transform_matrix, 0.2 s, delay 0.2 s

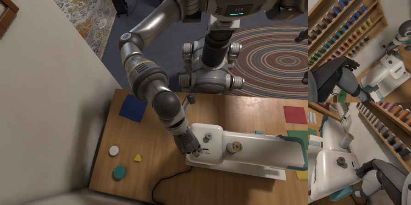R 742 -149 285, 0 0 -100, 77 64 0, 31, tips 12 17 104, 20 61 105, 6 61 105, -8 33 55, -18 32 50. L 585 48 547, 0 0 -100, -100 0 0, 81, tips 13 10 103, 18 -89 104, 3 -89 105, -11 -90 102, -24 -88 86. Camera 812 -173 828, -35 -21 -91, -15 98 -16
right matrix: -0.642 0.766 -0.002 0.742 0.766 0.642 0.001 -0.149 0.002 -0.001 -1.000 0.285; gripper: 0.031; thumb: 0.012 0.017 0.104; index: 0.020 0.061 0.105; middle: 0.006 0.061 0.105; ring: -0.008 0.033 0.055; little: -0.018 0.032 0.050
left matrix: 0.001 -1.000 0.000 0.585 -1.000 -0.001 -0.004 0.048 0.004 0.000 -1.000 0.547; gripper: 0.081; thumb: 0.013 0.010 0.103; index: 0.018 -0.089 0.104; middle: 0.003 -0.089 0.105; ring: -0.011 -0.090 0.102; little: -0.024 -0.088 0.086

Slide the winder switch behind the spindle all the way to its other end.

right matrix: -0.642 0.767 -0.002 0.742 0.767 0.642 0.001 -0.137 0.003 -0.001 -1.000 0.285; gripper: 0.032; thumb: 0.013 0.018 0.104
left matrix: 0.001 -1.000 0.000 0.586 -1.000 -0.001 -0.004 0.048 0.004 0.000 -1.000 0.546
